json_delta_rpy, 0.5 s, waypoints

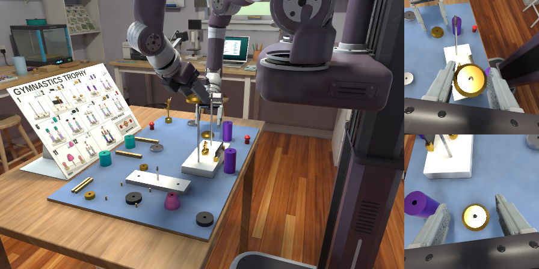R 362 -193 63, -12 70 -71, 99 17 0, 72. L 314 60 250, -27 -65 -71, -92 38 0, 50. Base. Camera 41 790 471, 30 -86 -40, -94 -33 0

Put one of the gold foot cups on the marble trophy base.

{"right": {"position": {"x": 0.1, "y": 0.0, "z": 0.0}}, "left": {"position": {"x": -3.9, "y": -7.9, "z": -6.8}, "rotation": {"roll": -0.1, "pitch": 0.0, "yaw": 0.1}, "grip": 0.43}, "base": {"forward": 0.0, "left": 0.1, "turn_left": 0.0}}
